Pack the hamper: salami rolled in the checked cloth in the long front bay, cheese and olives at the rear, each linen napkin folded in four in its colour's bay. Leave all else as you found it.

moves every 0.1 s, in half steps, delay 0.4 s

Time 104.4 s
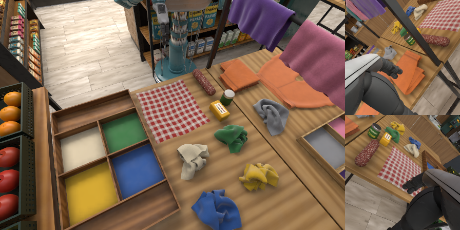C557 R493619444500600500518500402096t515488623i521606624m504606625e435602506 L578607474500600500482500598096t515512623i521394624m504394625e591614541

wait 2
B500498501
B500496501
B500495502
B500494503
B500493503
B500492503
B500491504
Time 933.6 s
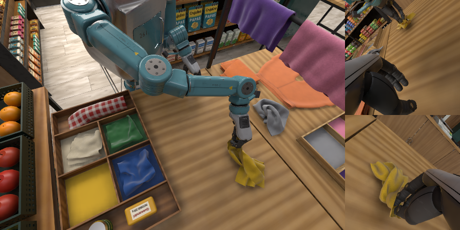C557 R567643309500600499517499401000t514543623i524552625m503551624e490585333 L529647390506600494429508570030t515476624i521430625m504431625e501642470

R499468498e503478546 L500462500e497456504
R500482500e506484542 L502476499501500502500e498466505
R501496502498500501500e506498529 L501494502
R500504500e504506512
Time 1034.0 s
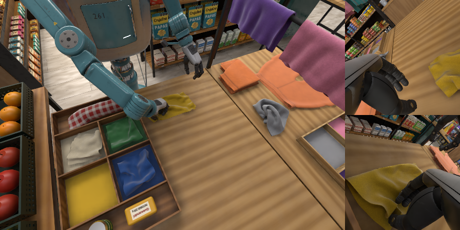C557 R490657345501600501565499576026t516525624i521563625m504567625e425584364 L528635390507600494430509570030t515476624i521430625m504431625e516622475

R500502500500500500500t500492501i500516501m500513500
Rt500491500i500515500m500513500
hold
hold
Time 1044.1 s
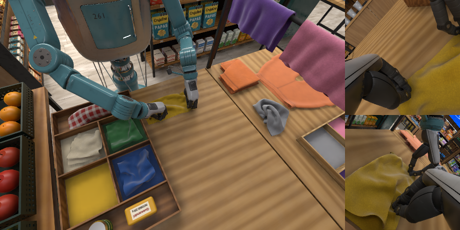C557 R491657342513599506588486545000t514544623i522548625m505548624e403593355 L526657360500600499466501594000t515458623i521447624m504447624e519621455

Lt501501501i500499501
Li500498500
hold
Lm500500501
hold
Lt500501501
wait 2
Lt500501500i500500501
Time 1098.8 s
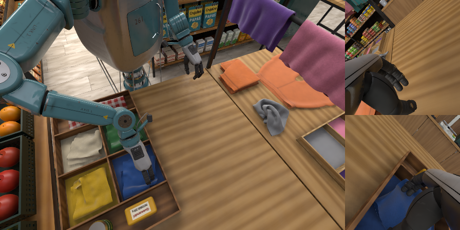C557 R481655286502600497542496409084t515498624i521595625m504599625e408566309 L528635391507600494430509571031t515476624i521430625m504430625e509628473

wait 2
Rt499501501m500497501
hold
R500498500t500502501
R498492501501500502500t500502500m500498500
R500482500t500501500
R500470500503500501500t500499500
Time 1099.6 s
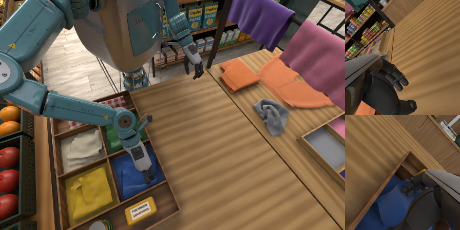C557 R481655286502600497542496409081t515498624i521594626m504595625e408566308 L528635391507600494430509571031t515476624i521430625m504430625e509628473

R500466500m500501500
R500466500503500501500
R499466498
R500466500502500504500
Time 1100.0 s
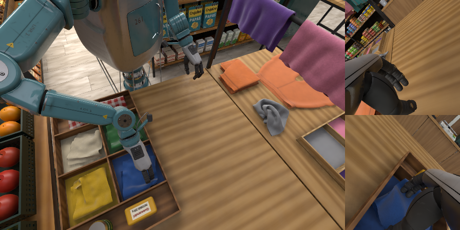C557 R481652286501600498542497409079t515500625i521594626m504593626e407565309 L528635391507600494430509571031t515476624i521430625m504430625e509628473

R498468501
R496470500
R490472498
R487472500
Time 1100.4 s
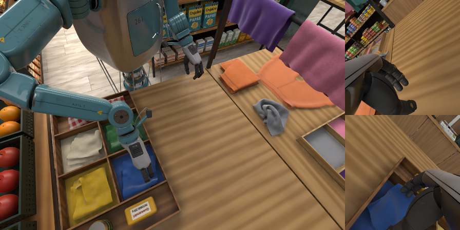C557 R480644286500600499542499409080t515499625i521594626m504594626e404562309 L528635391507600494430509571031t515476624i521430625m504430625e509628473

R482472500
R479472499
R476474501
R473474500
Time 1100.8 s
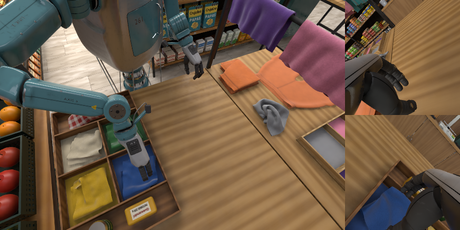C557 R479638286499600500542500409080t515499625i521594626m504594626e401560310 L528635391506600494430509571031t515476624i521430625m504430625e509628473

R470474500
R469476501
R472480499
R477484499
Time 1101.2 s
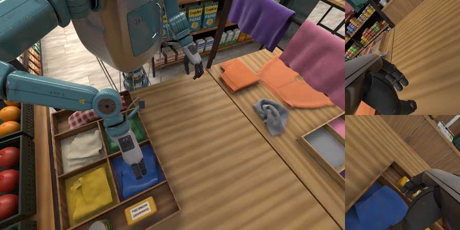C557 R474632286499600500542500409080t515499625i521594626m504594626e394558313 L528635391506600494430509571031t515476624i521430625m504430625e509628473

R484490499
hold
hold
hold
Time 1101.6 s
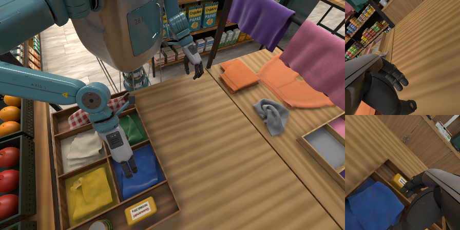C557 R468627286499600500542500409080t515499625i521594626m504594626e388555316 L528635391506600494430509571031t515476624i521430625m504430625e509628473

R504504500t500503500i500496500m500496500
R509508500502502499500
R512512501i500496500m500495500
R514514502500504500500t500502500i500496500m500495500
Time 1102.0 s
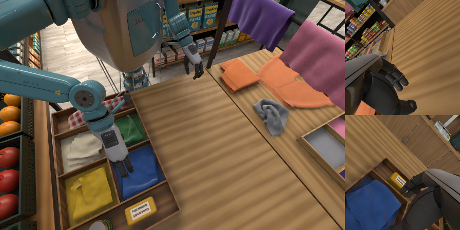C557 R467626286499600500542500409080t515499625i521594626m504594626e387555317 L528635391506600494430509571031t515476624i521430625m504430625e509628473

R516516501i500496500m500495500
R516518501499504498500t500502500i500496500m500495500
R514518502499504498500i500495500m500495500
R514518502500504500500t500502500m500495500
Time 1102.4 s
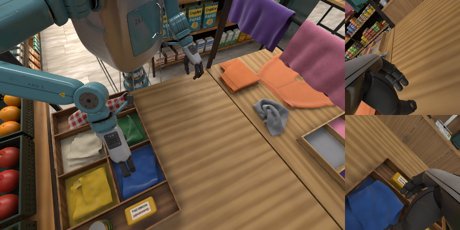C557 R469629286500600500541500409072t515502625i521589625m504588626e390556315 L528635391507600494430509571031t515476624i521430625m504430625e509628473

R513518500500504500500i500495500m500495500
R513518500500504500500t500502500i500495500m500495500
R512518501500504500500i500495500m500494500
R512518501t500502500i500495500m500494500
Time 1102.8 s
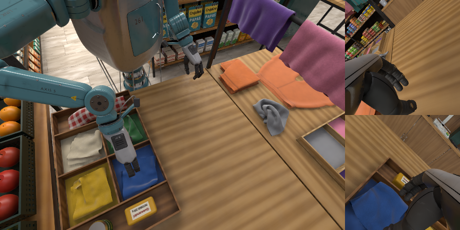C557 R472632286500600500538500408065t515504625i521584625m504583626e393557314 L528635391507600494430509571031t515476624i521430625m504430625e509628473

R513520500500502500500i500495500m500494500
R513520500t500503500i500495500m500494500
R513520500500502500500i500495500m500494500
R512520501500504500500t500503500i500495500m500494500
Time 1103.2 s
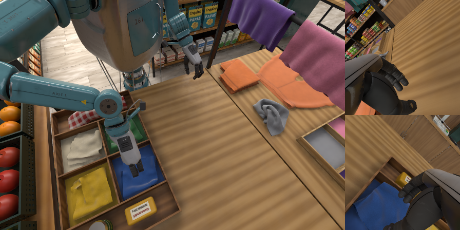C557 R475636286500600500536500407056t515506625i521578626m504576626e397559312 L528635391507600494430509571031t515476624i521430625m504430625e509628473

R509520500t500503500i500494500m500494500
R507520501500502500500t500504500i500494500m500494500
R507520501t500505500i500494500m500494500
R502522499500502500500t500506500i500494500m500494500e512502496
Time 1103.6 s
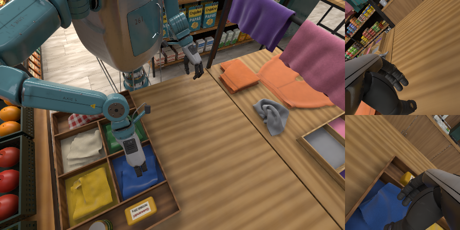C557 R478641286500600500534500406045t515509625i521571626m504567626e402562310 L528635391507600494430509571031t515476624i521430625m504430625e509628473

R500522500t500507500i500494500m500494500e512502496
R502520499t500507500i500494500m500494500e510504497
R500522500t500508500i500494500m500494500
R500522500t500508499i500494499m500494499
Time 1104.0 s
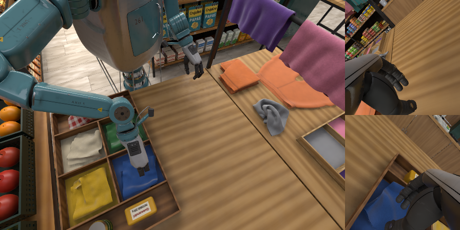C557 R479645286500600501532501405032t515514625i521563626m504560626e405563309 L528635391507600494430509571031t515476624i521430625m504430625e509628473

R500520500t500508499i500494499
R500514500t500507500i500494500
Rt500506500
Rt500506500
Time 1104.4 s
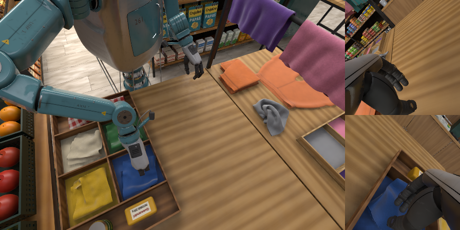C557 R479649286500600500532500405018t515522625i521557626m504553626e407564308 L528635391507600494430509571031t515476624i521430625m504430625e509628473

R500500500t500506500
Rt500506500
Rt499506500
Rt499506500
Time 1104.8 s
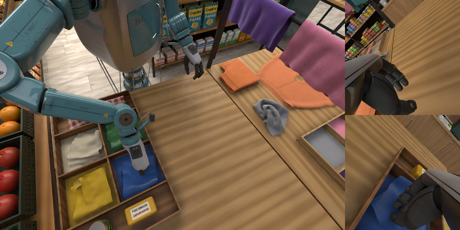C557 R479652286500600500532500405004t516531624i521551626m504550625e408565308 L528635391507600494430509571031t515476624i521430625m504430625e509628473

Rt500506500
Rt500503499i500499499m500499500
R500502500t501506498i500496499m500498500
R500508500t501510496i500493497m500497499
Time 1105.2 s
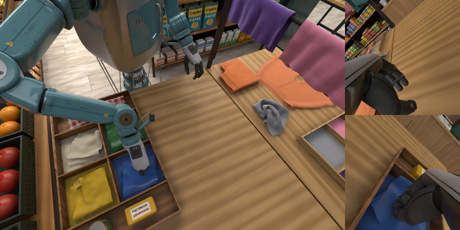C557 R479652286500600500532500405000t515538625i521550626m504550625e408565308 L528635391507600494430509571031t515476624i521430625m504430625e509628473

R500512500t501513495i499491496m500496498
R500510500
R500506500i499489496m500496498
R500504500i499488496
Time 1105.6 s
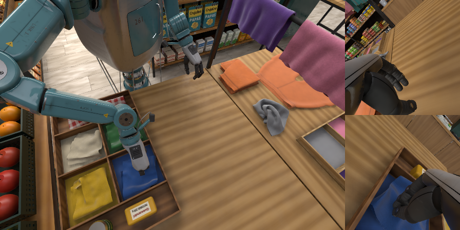C557 R479652286500600500532500405000t515541624i521551626m504549625e408565308 L528635391507600494430509571031t515476624i521430625m504430625e509628473

Rt502511496
R500502500
R500502500
R500504500
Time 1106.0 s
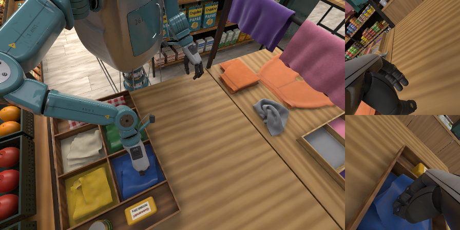C557 R479654286500600500532500405000t514542624i522549625m504548624e409566308 L528635391507600494430509571031t515476624i521430625m504430625e509628473

hold
hold
hold
hold
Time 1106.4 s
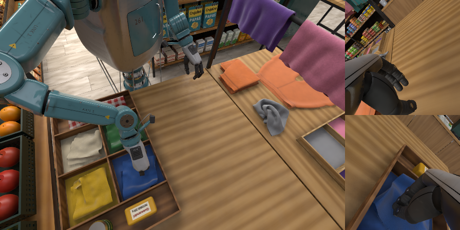C557 R479654286500600500532500405000t514541624i521548625m504547624e409566308 L528635391507600494430509571031t515476624i521430625m504430625e509628473

R499502503500498500500
R496502505500496500500
R495502507500494500500
R493502508500492500500
R493502508500492500500
R492502506500492500500
R494502505500492500500
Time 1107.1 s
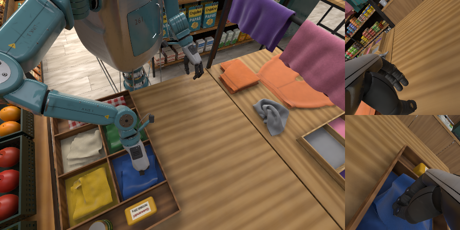C557 R479654287500600500535500406000t514541624i521548625m504547624e408566308 L528635391506600494430509571031t515476624i521430625m504430625e509628473

R495502507500492500500
R495502507500492500500
R495504507500492500500
R493502508500492500500
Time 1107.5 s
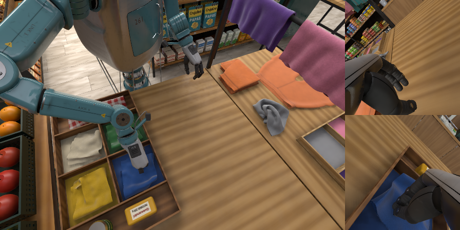C557 R477654288500600500540500408000t514541624i521548625m504547624e407566309 L528635391506600494430509571031t515476624i521430625m504430625e509628473

R493502508500492500500
R494502505500494500500
R494502505500494500500
R493502508500492500500
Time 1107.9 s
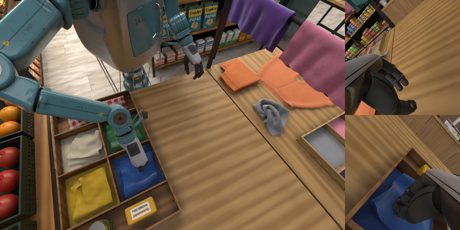C557 R476654290500600500546500411000t514541624i521548625m504547624e404565309 L528635391506600493430509571031t515476624i521430625m504430625e509628473

R493502508500492500500
R496502505500494500500
hold
R498502501
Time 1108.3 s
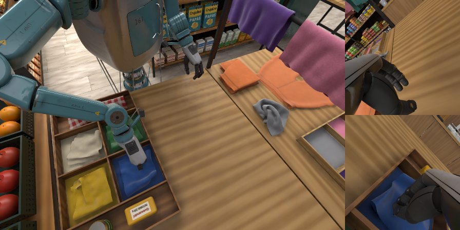C557 R475654291500600500550500414000t514541624i521548625m504547624e402564310 L528635391506600494430509571031t515476624i521430625m504430625e509628473

hold
hold
R500500500
R500494500
R499486498
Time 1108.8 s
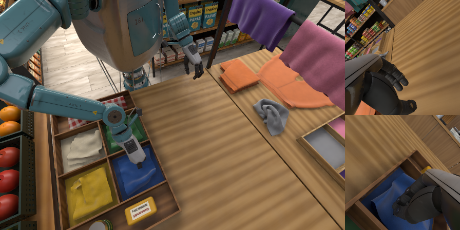C557 R474654292500600500553500415000t514541624i521548625m504547624e401564310 L528635391507600494430509571031t515476624i521430625m504430625e509628473

R501478497
R501470497
R501468497
R498470496500502500500
R498470496501504502500t502509497i499497498m501500499
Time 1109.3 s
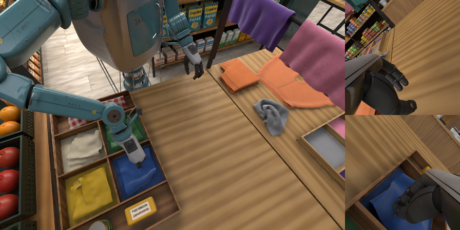C557 R474653292500600500553500415000t514541624i521548625m504547624e400563311 L528635391507600494430509571031t515476624i521430625m504430625e509628473

R497470495500506500500
R494470492500506500500t503513496i499493497m500498499
R493472490500506500500
R492472489500504500500t502511496m500497499
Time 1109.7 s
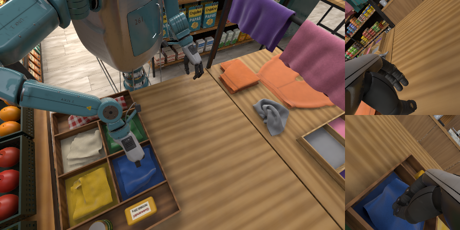C557 R474646292500600500552500414000t514541624i521548625m504547624e397561312 L528635391507600494430509571031t515476624i521430625m504430625e509628473

R489472488500504500500
R488474486500506500500t502509497i499492497m501498499
R487474484500506500500t502510496
R486474482500506500500i499491496
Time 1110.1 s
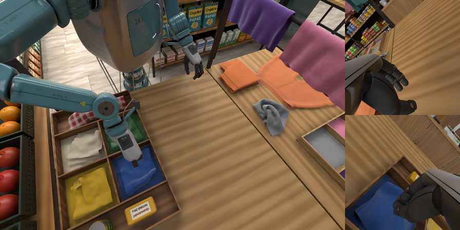C557 R473640290500600500548500412000t514543624i521551626m504548624e394559313 L528635391507600494430509571031t515476624i521430625m504430625e509628473

R485476483500506500500
R485480485t502511496
R489486488500502500500
hold
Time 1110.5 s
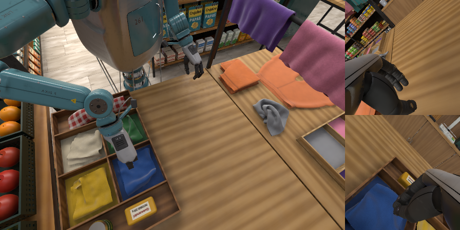C557 R470634287500600500545500411000t514543624i521550626m505549625e391557315 L528635391506600494430509571031t515476624i521430625m504430625e509628473

R499498498500502500500
hold
hold
R498502496498498501500
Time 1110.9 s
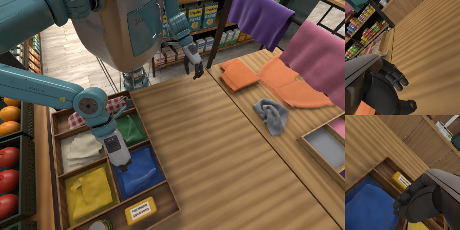C557 R467630284500600500542500409000t514543624i521550625m505549625e388556316 L528635391507600494430509571031t515476624i521430625m504430625e509628473

R494506492498496501500t502502498i500500499m499505500
R489510488496494502500t501485501i501516501m499515501
R488512486494492501500t501476501i501524501m500524501
R488514486494490501500t500475501i500519500m500518500
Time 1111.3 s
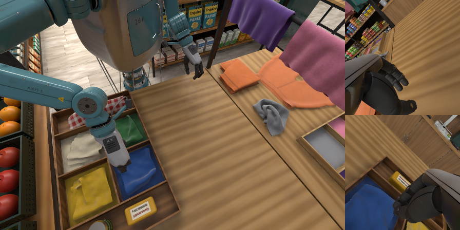C557 R467630284500600500542500409000t514543624i521550625m505549625e389556316 L528635391507600494430509571031t515476624i521430625m504430625e509628473

R488516486494490501500i500515499m500515500
R488516486496492500500t500493500
R491516487496492500500
R492516489494490501500
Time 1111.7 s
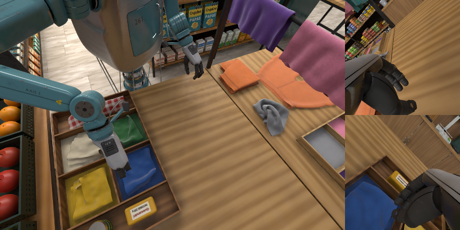C557 R465632281499600496547497412027t515526625i522568626m504567626e387556317 L528635391506600494430509571031t515476624i521430625m504430625e509628473

R493518490494490501500
R491518491494492501500
R494518492494492501500
R495518496496492500500
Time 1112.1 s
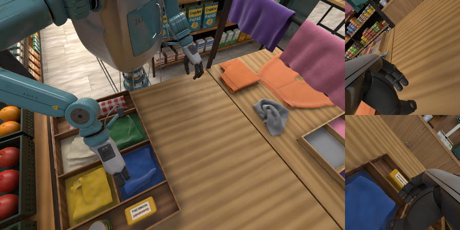C557 R463636278499600493552494415048t515515624i521578625m504578625e387556317 L528635391507600494430509571031t515476624i521430625m504430625e509628473

R496520497496494500500
R498520496
R498520496
R498520496
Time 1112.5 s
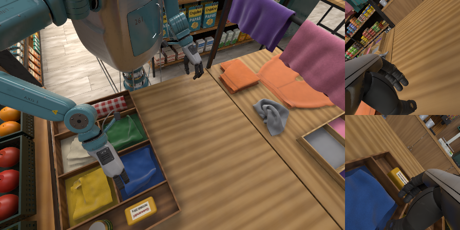C557 R462639276499599488558491419048t515515625i521579625m504578625e387556317 L528635391507600494430509571031t515476624i521430625m504430625e509628473

R498522496
R498522496
R499522498
R500520500
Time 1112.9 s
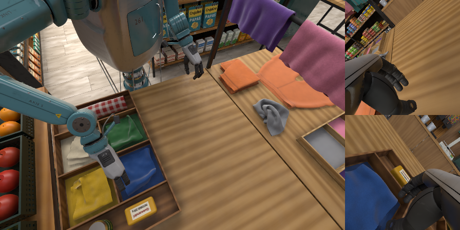C557 R461644275499599486560490420048t515515625i521579625m504578625e389557316 L528635391507600494430509571031t515476624i521430625m504430625e509628473

R500514500
R499506498
hold
R500500500
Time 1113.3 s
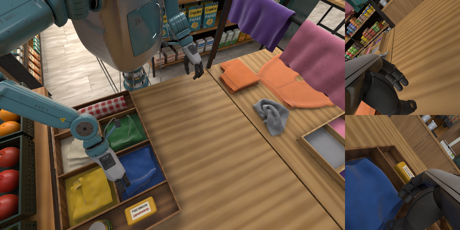C557 R461648274499599486559490420048t515515625i521579625m504578625e390558315 L528635391507600494430509571031t515476624i521430625m504430625e509628473

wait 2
R500502500
R500506500
R500508500
R500508500
R500506500
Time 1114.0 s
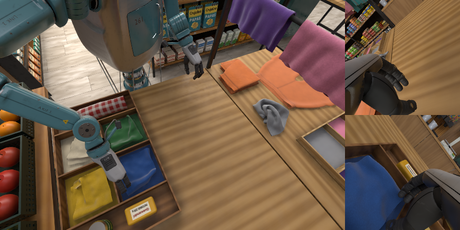C557 R461650274499599486559490420048t515515625i521579625m504578625e391559315 L528635391507600494430509571031t515476624i521430625m504430625e509628473

R499506498
R499508498
R500508500
R500506500
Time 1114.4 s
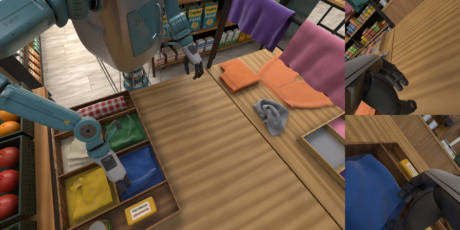C557 R461651274499599486559490420048t515515625i521579625m504578625e392560314 L528635391507600494430509571031t515476624i521430625m504430625e509628473

hold
R500502500
hold
R500502500
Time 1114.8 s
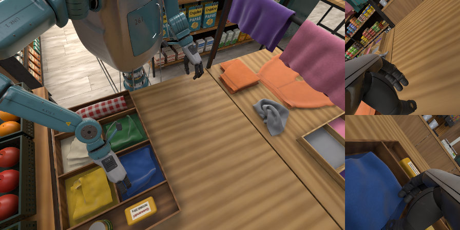C557 R461653274499599486559490420048t515515625i521579625m504578625e393560314 L528635391507600494430509571031t515476624i521430625m504430625e509628473

hold
R500502500
R500502500
R500502500
R500502500
hold
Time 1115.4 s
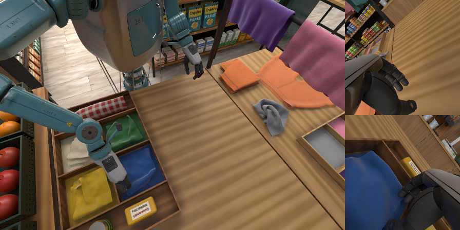C557 R461653274499599486559490420048t515515625i521579625m504578625e393560314 L528635391507600494430509571031t515476624i521430625m504430625e509628473

hold
R500502500501500502500
R501504497504500503500
hold
Rt501500500
R500502500
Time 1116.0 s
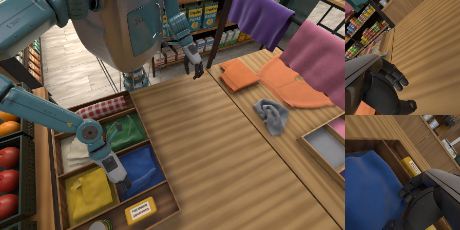C557 R461654274499599487560490420048t515515624i521579625m504578625e393560314 L528635391507600494430509571031t515476624i521430625m504430625e509628473

hold
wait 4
R499504498
hold
hold
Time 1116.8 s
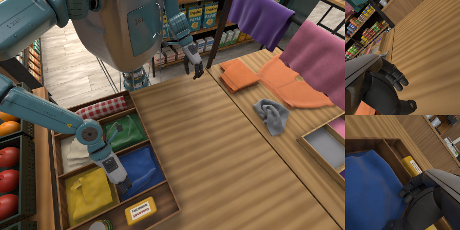C557 R461654274498599488560492420048t515515624i521579625m504578625e393560313 L528635391507600493430509571031t515476624i521430625m504430625e509628473

R500504500t501494500i500505500m500506500
R499502503t502490500i500507500m500508500
R499504507t502489500
R497504508t501491500
R497504506t501493500
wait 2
Rt501498499
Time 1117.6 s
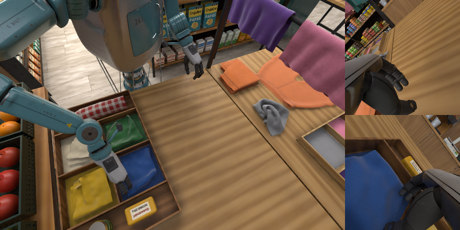C557 R461654275498599488560492420062t515508624i522585625m504585625e393560314 L528635391507600494430509571031t515476624i521430625m504430625e509628473

hold
Rt501499500
Rt500500501
hold
Rt500501500
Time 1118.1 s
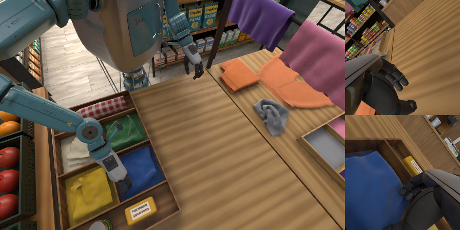C557 R460654275498599488560492420066t516505624i522585625m504586625e393560314 L528635391507600494430509571031t515476624i521430625m504430625e509628473

R498504501501500502500t501494500i500506500m500506500
R499504503504500503500t501492500i500508500m500508500
R498504505504500503500t500491500
R499502507t500493499
R498502505
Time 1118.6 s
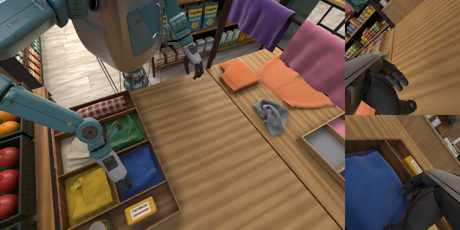C557 R460654276498599489560492420065t515506624i522586625m504586625e393560314 L528635391507600493430509571031t515476624i521430625m504430625e509628473

R499502503t501498500
Rt501500500
R500504500t501501500
Rt500502500
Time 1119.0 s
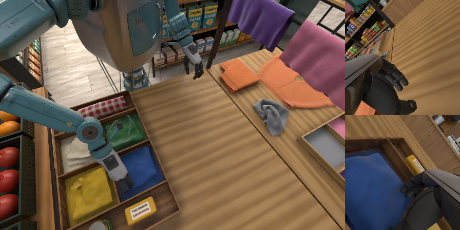C557 R460654277496599491560495420082t515496624i522593625m504593625e393560314 L528635391507600494430509571031t515476624i521430625m504430625e509628473

Rt501503501
Rt501504501
Rt501504501
Rt501505501
R500498500500500500500
R501492497t501506501
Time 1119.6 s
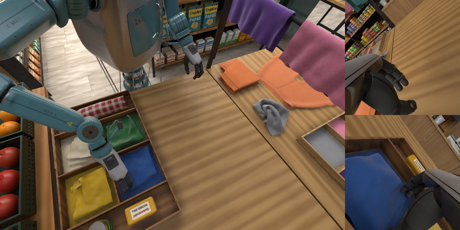C557 R460654277496600491560495420082t515497624i522593625m504593625e393560314 L528635391507600493430509571031t515476624i521430625m504430625e509628473

R501482497496500497500t501504500
R502472499t500500499
R501466502
R501466502t499498500
